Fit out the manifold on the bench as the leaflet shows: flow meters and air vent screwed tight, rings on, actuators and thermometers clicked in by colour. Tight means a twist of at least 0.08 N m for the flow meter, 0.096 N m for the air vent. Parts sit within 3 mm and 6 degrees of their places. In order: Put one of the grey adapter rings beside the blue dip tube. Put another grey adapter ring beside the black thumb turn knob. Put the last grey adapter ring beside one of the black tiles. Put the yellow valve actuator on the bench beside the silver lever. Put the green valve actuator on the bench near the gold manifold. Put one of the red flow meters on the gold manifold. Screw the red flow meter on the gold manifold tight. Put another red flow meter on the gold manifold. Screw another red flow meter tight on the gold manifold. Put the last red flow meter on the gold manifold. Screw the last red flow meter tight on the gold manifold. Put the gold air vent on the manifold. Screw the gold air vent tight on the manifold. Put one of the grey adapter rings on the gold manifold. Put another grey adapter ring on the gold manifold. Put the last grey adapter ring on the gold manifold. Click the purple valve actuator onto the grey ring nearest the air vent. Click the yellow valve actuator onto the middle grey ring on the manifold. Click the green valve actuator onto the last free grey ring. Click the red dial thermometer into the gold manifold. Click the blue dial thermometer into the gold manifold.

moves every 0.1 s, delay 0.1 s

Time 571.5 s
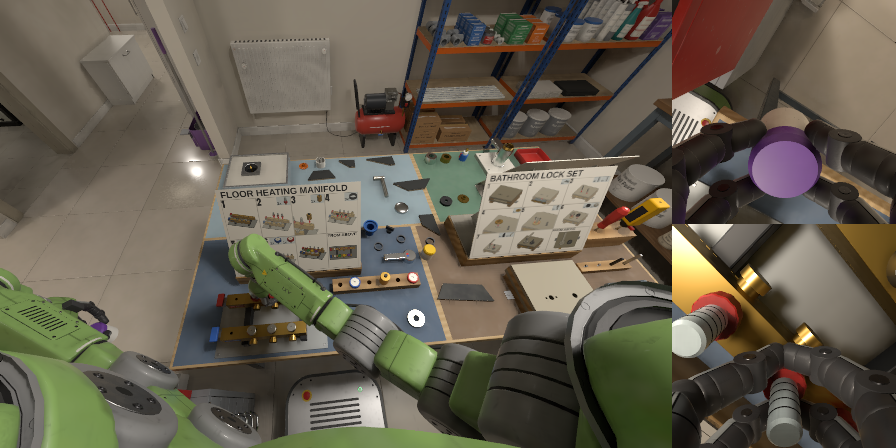C554 R452689318500600500427500432000t519496645i518505646m482505646r482496645e516626273 L356661283500600500440500580022t518519645i518482645m482483645r482518645e425613251 E494554

R503501499499556500500 Li508525488m509523489r508475488
R503501499499556500500 Li508525488m509523489r508475488
R502501499499556500500 Li508525488m509523489r508475488
R502501499500556500500 Li508525488m509523489r508475488
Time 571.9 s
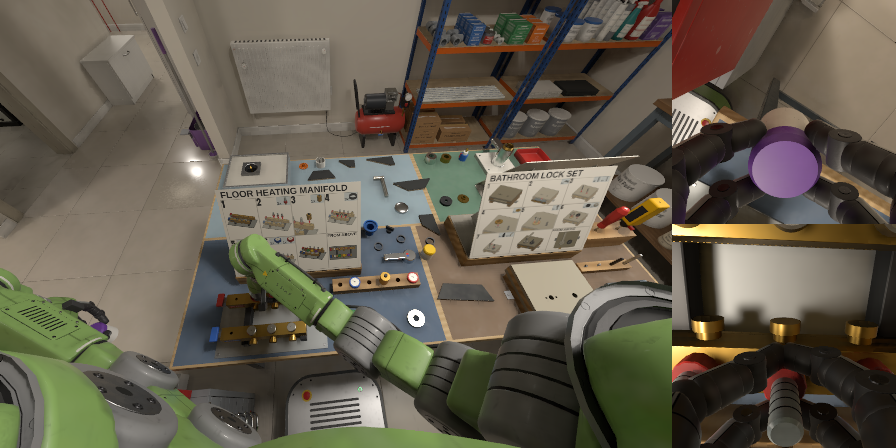C554 R452689318499600500400499505000t519496645i518505646m482505646r482496645e516629273 L356661283500600500440500580022t518519645i518482645m482483645r482518645e425613251 E494554

R503501499500556500500 Li508525488m509523489r508475488
R503501499500556500500 Li508525488m509523489r508475488
R502501499499548500500 Li508525488m509523489r508475488
R502500499500528500500 Li508525488m509523489r508475488
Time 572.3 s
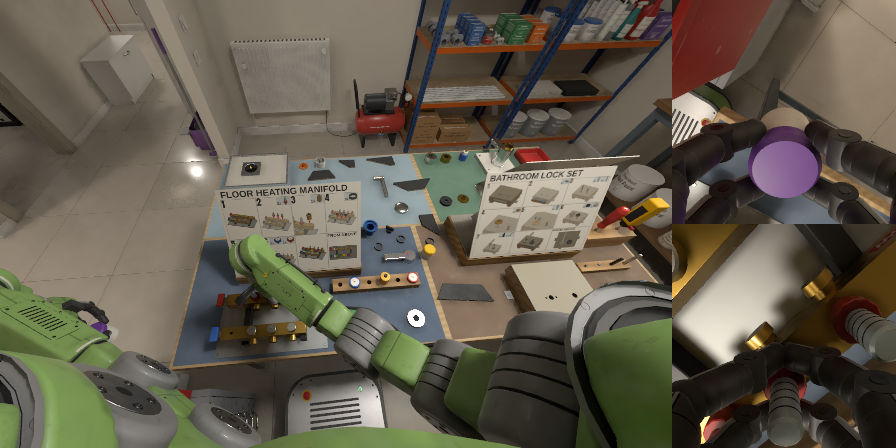C554 R452689318499600500432499574000t519496645i518505646m482505646r482496645e516630273 L356661283500600500440500580022t518519645i518482645m482483645r482518645e425613251 E494554

Li508525488m509523489r508475488
Li508525488m509523489r508475488
Li508525488m509523489r508475488
Rt500529480i500459467m500459467r500541467 Li508525488m509523489r508475488
Rt500517489i500473482m500473482r500526482 Li508525488m509523489r508475488
Rt499498499i500498497m500498497r500502497 Li508525488m509523489r508475488
Rt499488501i500511501m500511501r500488501 Li508525488m509523489r508475488
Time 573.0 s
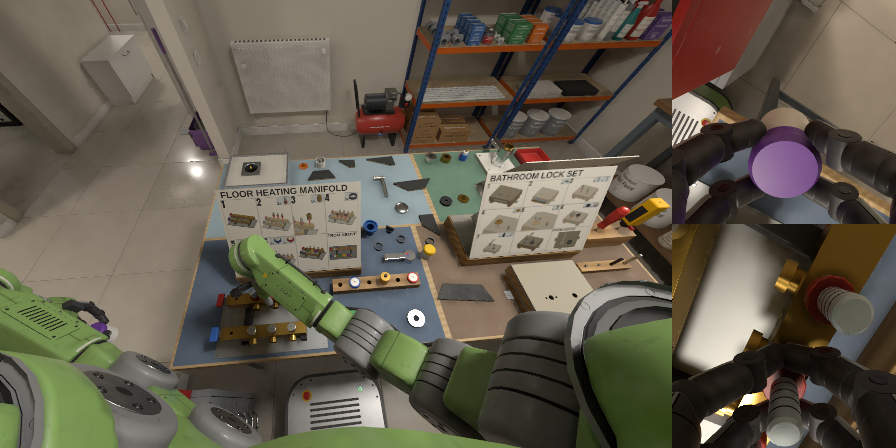C554 R452689318499600501444499583000t519495645i518505646m482505646r482495645e516631273 L356661283500600500440500580022t518519645i518482645m482483645r482518645e425613251 E494554

Ri500512501m500511501 Li508525488m509523489r508475488
R502500499i500512502m500510502r500490502 Li508525488m509523489r508475488
Ri500510502m500507501 Li508525488m509523489r508475488
Ri500503500m500503500 Li508525488m509523489r508475488
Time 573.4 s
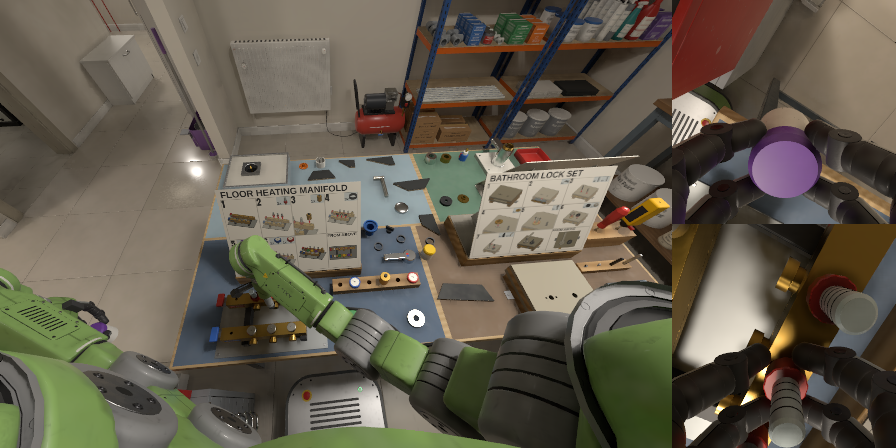C554 R453689318499600500444499583016t518484646i518516646m482515647r482485646e516631273 L356661283500600500440500580022t518519645i518482645m482483645r482518645e425613251 E494554

R501497499500491500500m500501500 Li508525488m509523489r508475488
R500492499500469500500i500498500 Li508525488m509523489r508475488
R500489499500449500500 Li508525488m509523489r508475488
R501490500500440500500i500499500 Li508525488m509523489r508475488
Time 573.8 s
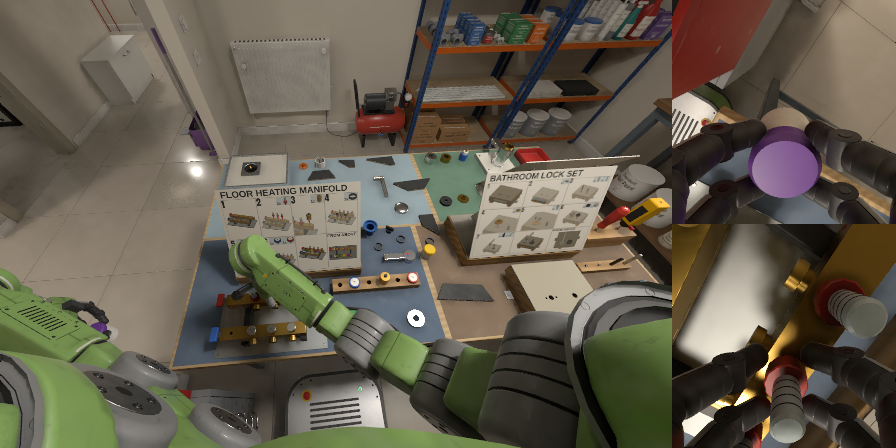C554 R452687318499600500424499564018t518483646i518518647m482517647r482484647e516629273 L356661283500600500440500580022t518519645i518482645m482483645r482518645e425613251 E494554

R502495499500439499500e498489502 Li508525488m509523489r508475488
R502499500500438499500 Li509525488m509523489r508475488
R501499500500438500500 Li509525488m509523489r508475488
R501499499500439500500 Li509525488m509523489r508475488
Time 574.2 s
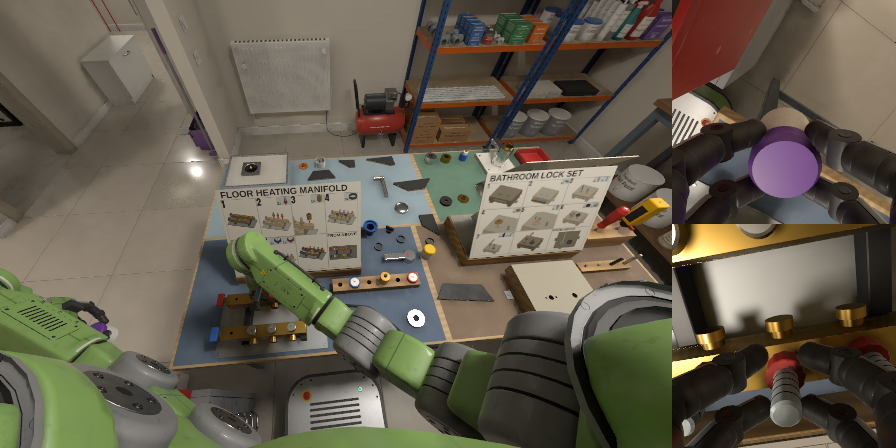C554 R452686318500600500401500483017t518483646i518517647m482517647r482484647e516626273 L356661283500600500440500580022t518519645i518482645m482483645r482518645e425613251 E494554

R501499499500439500500 Li509525488m509523489r508475488
R501499499500439500500 Li509525488m509523489r508475488
R501500499500439500500 Li509525488m509523489r508475488
R501500498500439500500 Li509525488m509523489r508475488
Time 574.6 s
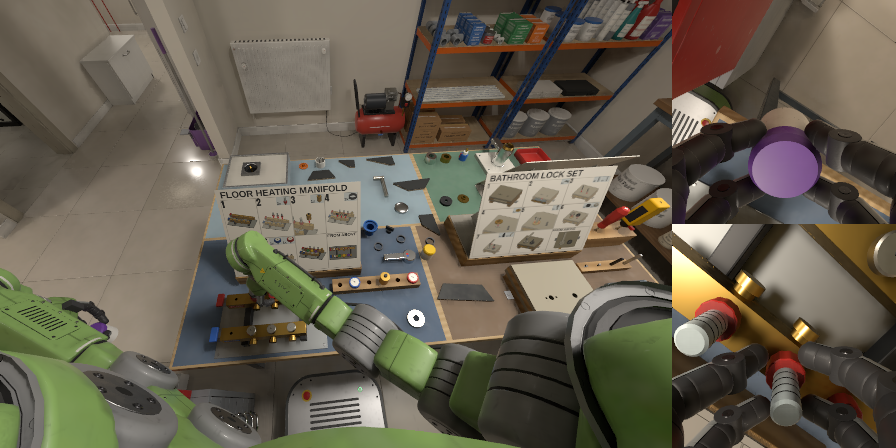C554 R452686318500600499449500414017t518483646i518517647m482517647r482484647e515624273 L356661283500600500440500580022t518519645i518482645m482483645r482518645e425613251 E494554

R501499499500439500500 Li509525488m509523489r508475488
R501499499500439500500 Li509525488m509523489r508475488
R501499499500438500500e500490500 Li509525488m509523489r509475488
R501499499500438501500 Li509525488m509523489r509475488
